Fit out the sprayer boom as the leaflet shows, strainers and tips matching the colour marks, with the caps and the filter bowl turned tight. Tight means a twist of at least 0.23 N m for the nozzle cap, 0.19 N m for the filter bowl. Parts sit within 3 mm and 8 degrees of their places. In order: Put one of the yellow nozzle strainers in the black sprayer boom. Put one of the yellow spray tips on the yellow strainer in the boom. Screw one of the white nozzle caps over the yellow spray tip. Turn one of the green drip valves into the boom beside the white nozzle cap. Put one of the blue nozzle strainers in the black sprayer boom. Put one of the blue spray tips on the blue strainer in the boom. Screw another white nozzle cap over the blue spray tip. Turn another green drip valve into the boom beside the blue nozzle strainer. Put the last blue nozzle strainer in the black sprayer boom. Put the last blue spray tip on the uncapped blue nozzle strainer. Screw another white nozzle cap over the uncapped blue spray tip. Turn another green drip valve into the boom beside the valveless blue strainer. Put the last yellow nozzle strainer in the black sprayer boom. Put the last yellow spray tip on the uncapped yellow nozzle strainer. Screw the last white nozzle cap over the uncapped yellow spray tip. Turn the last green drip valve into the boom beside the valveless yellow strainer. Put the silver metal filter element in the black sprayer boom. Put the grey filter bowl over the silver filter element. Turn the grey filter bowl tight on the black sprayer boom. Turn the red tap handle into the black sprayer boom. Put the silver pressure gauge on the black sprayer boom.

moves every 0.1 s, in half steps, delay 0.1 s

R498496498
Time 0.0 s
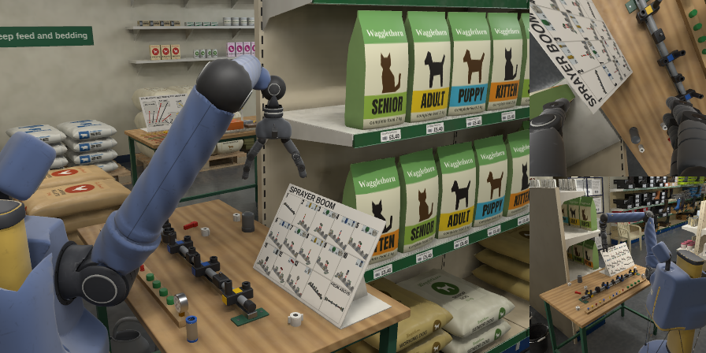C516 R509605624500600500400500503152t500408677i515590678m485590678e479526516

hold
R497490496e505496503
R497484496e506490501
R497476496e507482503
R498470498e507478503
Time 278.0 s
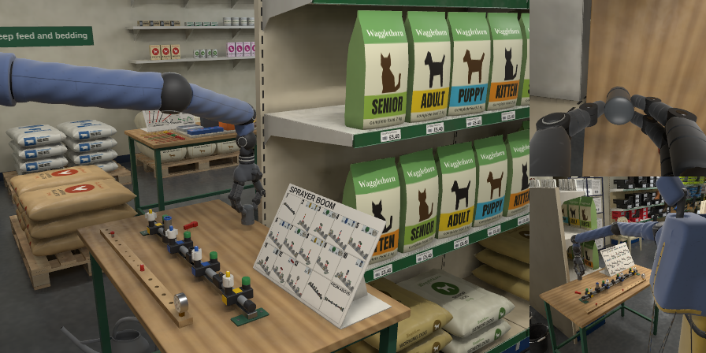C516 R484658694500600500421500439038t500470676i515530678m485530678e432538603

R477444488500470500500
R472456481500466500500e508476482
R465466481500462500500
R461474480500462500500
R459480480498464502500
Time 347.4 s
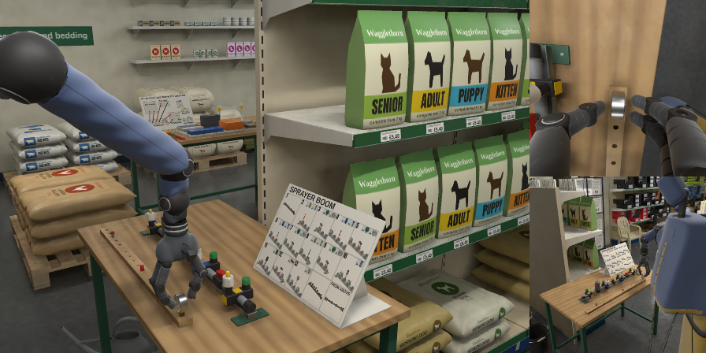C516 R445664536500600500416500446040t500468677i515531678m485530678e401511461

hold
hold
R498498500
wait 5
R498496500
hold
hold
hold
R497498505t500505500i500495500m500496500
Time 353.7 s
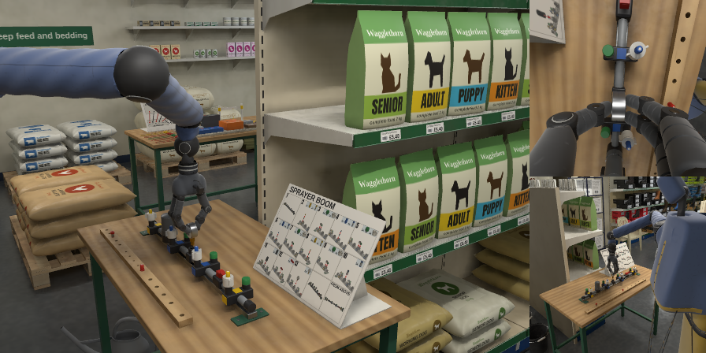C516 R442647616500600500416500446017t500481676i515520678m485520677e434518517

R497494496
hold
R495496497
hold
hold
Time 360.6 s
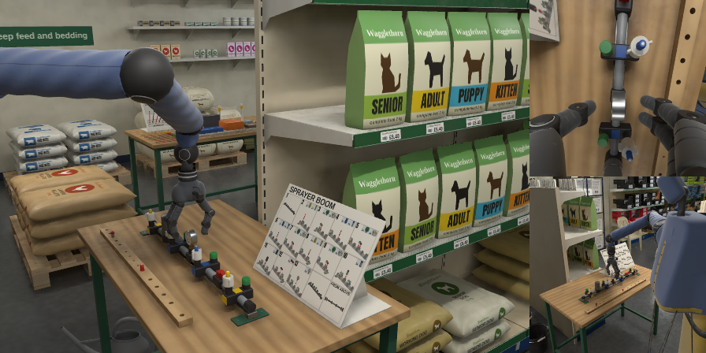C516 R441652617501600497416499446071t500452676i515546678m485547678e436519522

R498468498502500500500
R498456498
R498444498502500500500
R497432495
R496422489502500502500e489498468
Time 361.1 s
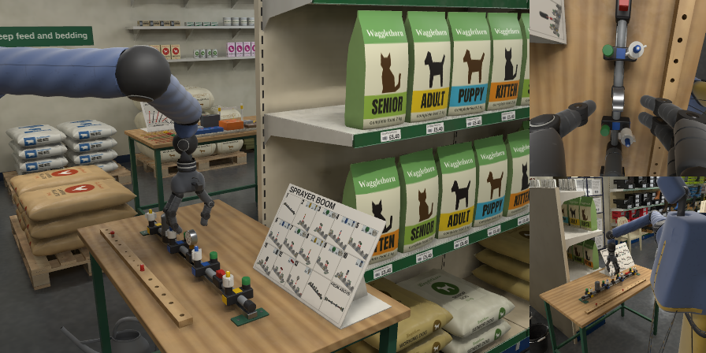C516 R441643617501600499416500446072t500452676i515546678m485547678e434517518

R492426471
R485444446
R480460424
R479468417
R476474413e460490416
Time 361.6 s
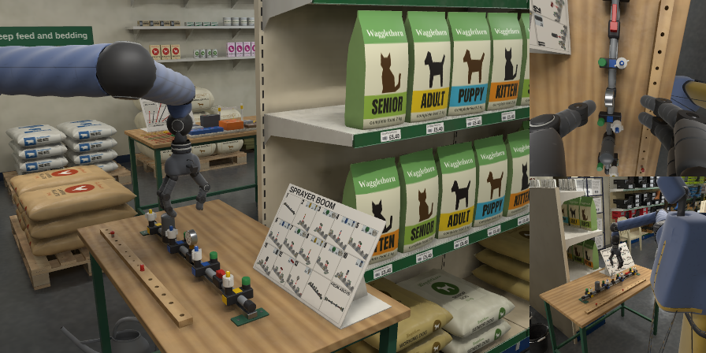C516 R438627604501600500416501446072t500452676i515546678m485547678e427514498

R476476413
R478476413
R478474413e448486419
R478474413
R476474415e440488420
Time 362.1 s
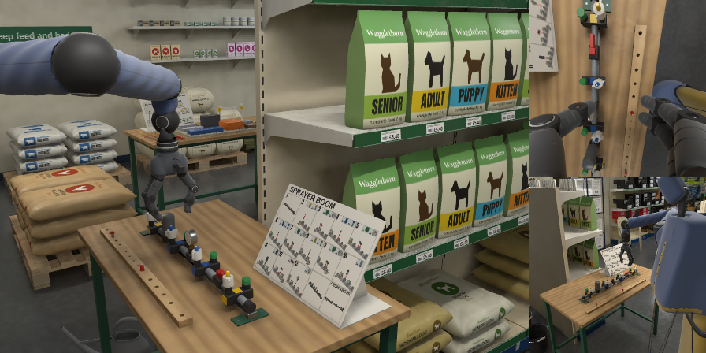C516 R433621581501600500416501446072t500452676i515546678m485547678e413510476

R476474415e440470427
R479476417e440440437
R480478424e445408454
R482484434e451404469
R487482448e456420476
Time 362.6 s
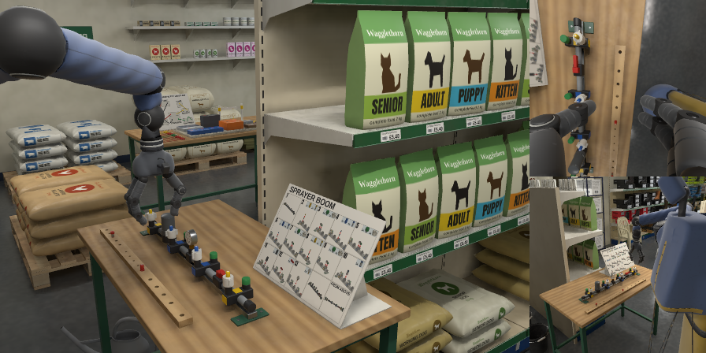C516 R427615559501600500416500446072t500452676i515546678m485547678e397493461

R489486459
R492490469
R494492479
R496494489
hold
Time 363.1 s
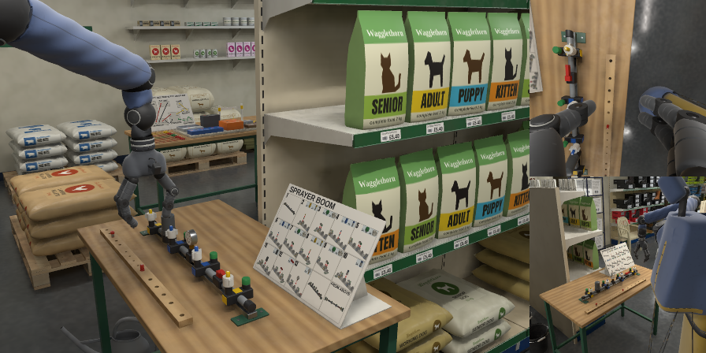C516 R425612550500600500416500446072t500452676i515546678m485547678e390486456

hold
hold
hold
hold
R499498504
hold
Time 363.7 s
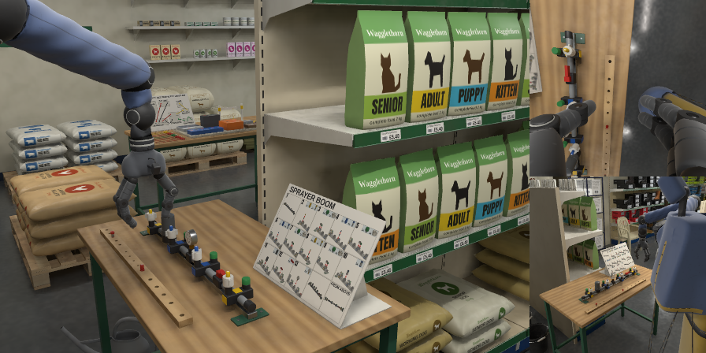C516 R425612550500600500416500446072t500452676i515546678m485547678e390486456

hold
R496498503
hold
hold
hold
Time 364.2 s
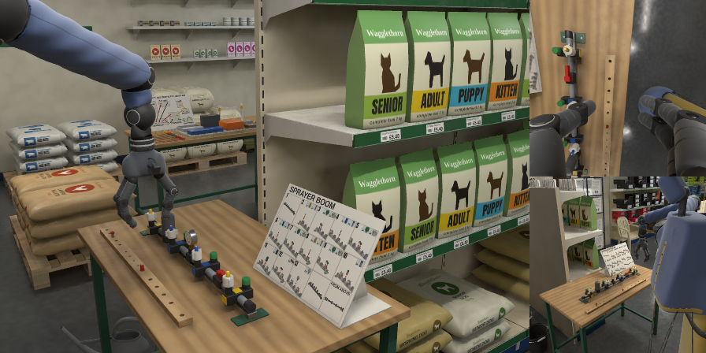C516 R425612550500600500416500446072t500452676i515546678m485547678e390486456

R498498502
hold
hold
hold
hold
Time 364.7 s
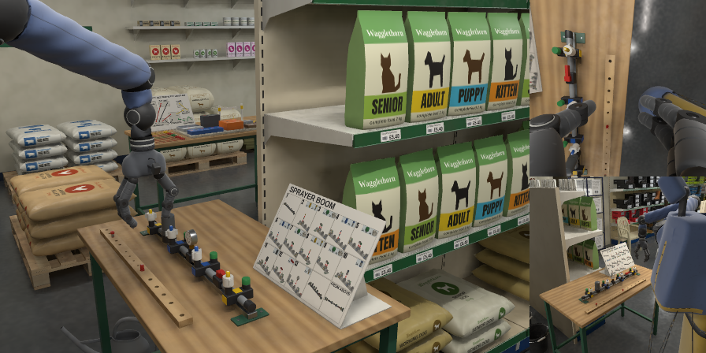C516 R425612550500600500416500446072t500452676i515546678m485547678e390486456

done
